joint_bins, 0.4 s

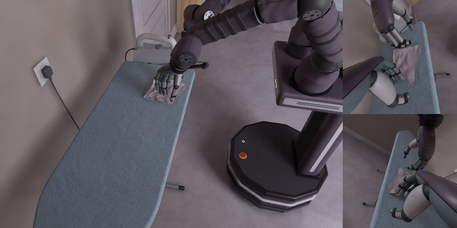R joints -29 52 9 84 -9 30 -34, 599 166 930, 0 -9 -100, 32 94 -8, 36, tips 15 16 139, 21 67 140, 4 68 140, -13 68 136, -28 71 121. L joints 28 27 23 101 -19 28 -60, 628 345 937, 12 28 -95, -58 80 16, 36, tips 15 -16 140, 20 -67 141, 4 -68 141, -13 -68 136, -27 -71 120. Torso joints 530. Camera 437 1115 1622, 16 -69 -71, -97 -22 -1

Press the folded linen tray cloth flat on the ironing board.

98 115 92 150 135 99 171 79 128 128 128 128 128 128 128 128 128 128 128 128 128 128 128 138 151 153 83 135 177 95 81 128 128 128 128 128 128 128 128 128 128 128 128 128 128 128 128
